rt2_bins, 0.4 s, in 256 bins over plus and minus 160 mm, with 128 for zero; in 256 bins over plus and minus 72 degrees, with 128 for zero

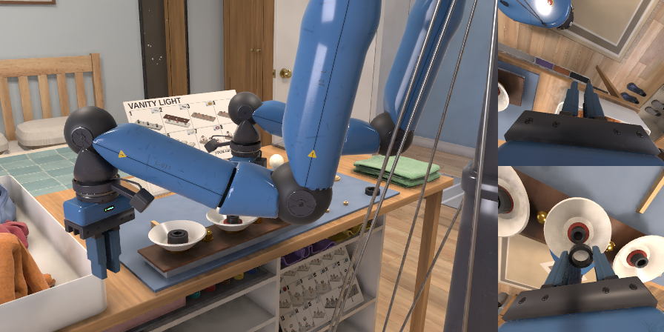R 397 22 902, 0 0 -100, 38 -93 0, 43. L 370 420 932, 0 0 -100, 0 100 0, 14. Base. Camera -226 811 1319, 58 -75 -31, -79 -61 0

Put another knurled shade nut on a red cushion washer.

0 150 136 121 128 128 128 165 128 128 128 128 128 128 216 128 128 128
